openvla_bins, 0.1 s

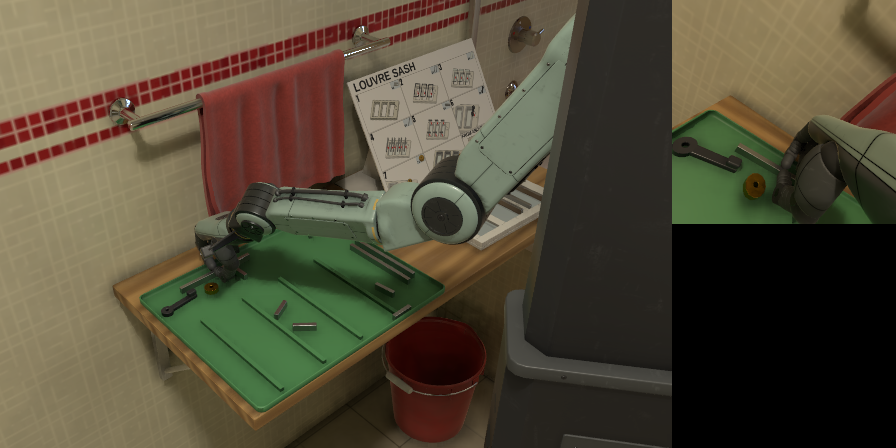R -229 93 1358, -7 77 63, -60 -54 59, 0, tips 22 45 129, 25 67 131, 8 53 85, -13 49 75. Base. Camera 832, 0 -84 -55

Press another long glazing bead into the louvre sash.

128 125 126 128 128 128 0 128 129 128 128 128 128 128 128 127 128 128 127 128 128 128
